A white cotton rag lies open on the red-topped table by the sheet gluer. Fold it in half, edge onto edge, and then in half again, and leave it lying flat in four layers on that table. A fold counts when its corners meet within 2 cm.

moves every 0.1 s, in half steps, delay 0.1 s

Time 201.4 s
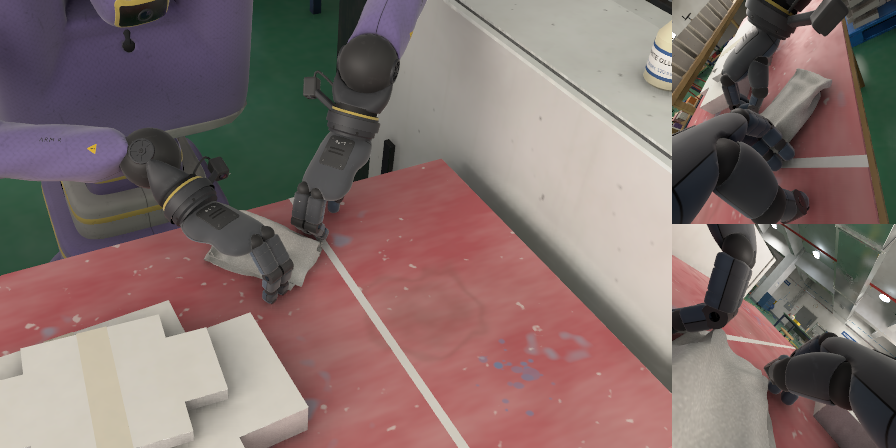C541 R486655404535588469568453444000t538562583i526552609m507552609e380627442 L501656436505600508547490588033t517485606i526436606m507436606e533578515

Rt494503499i500576478m500468457 L493498495
R501498504t495502500i500578475 L493500495i500498501
Rt495503497 L495500495
Rt495502499i500577475 L495500497i500497501
Rt495502499
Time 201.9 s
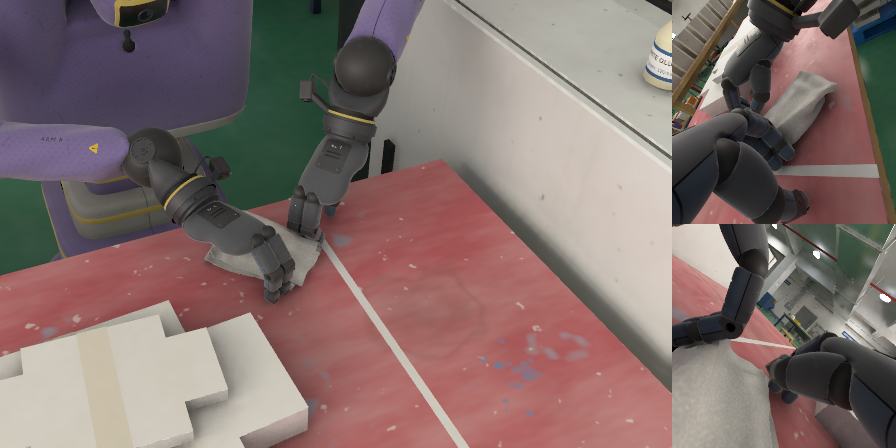C541 R486656404535588469568453444000t537563583i526554609m507553609e380627442 L500656434505600508547490588033t517485606i526436606m507436606e532579514

R498498502t495503497m500467457
Rt494503498
Rt495502499
Rt495503497 Li500496501
L496500501
R498498500t495504496 L496500499
Rt495502499 L495500497
Rt495501499
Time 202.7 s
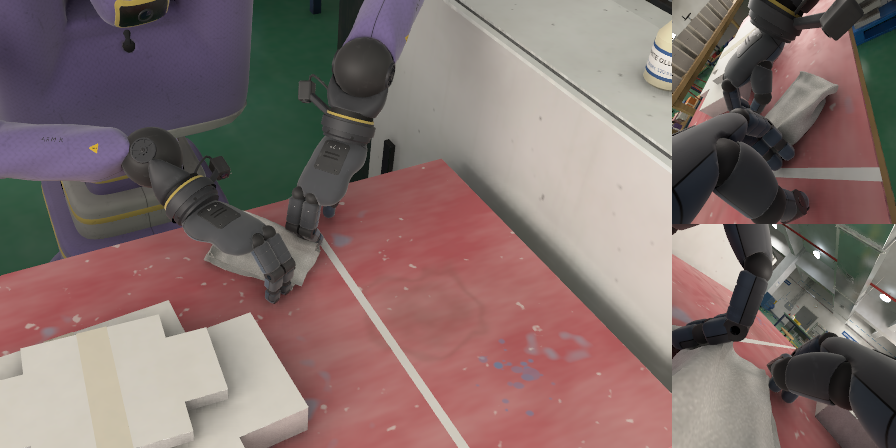C541 R486656404535588469568453444000t537564583i526555609m507555609e380628442 L500656433506600508547490588034t517485606i526436607m507436607e531579513

Rt495501500
Rt496501499 L498500500
hold
Rt494502498 Li500496500
R498496500t495502498 L498496502t500505500i500490500m500494500
R498490500 L501480504t500517500i500475499m500482500
R494480499t495503497i500570482 L508458506t500517500i500473498
